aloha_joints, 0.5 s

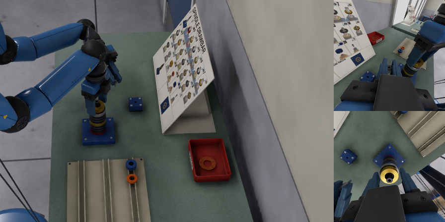R joints -45 29 71 0 -99 79, 450 160 1000, 1 0 -100, -55 -84 0, 59. L joints 34 10 76 70 -95 -96, 518 259 1019, 43 -83 -34, -89 -46 0, 14. Torso joints 845. Base. Camera 451 -1014 2175, 14 69 -71, 99 -13 6
[0.593, 0.168, 1.325, 1.216, -1.651, -1.684, 0.15, -0.794, 0.500, 1.236, -0.004, -1.730, 1.375, 0.63, 0.845, 0.000, 0.000, 0.000]

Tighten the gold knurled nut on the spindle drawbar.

[0.593, 0.167, 1.326, 1.216, -1.651, -1.683, 0.00, -0.792, 0.504, 1.229, 0.000, -1.731, 0.322, 0.63, 0.845, 0.000, 0.000, 0.000]
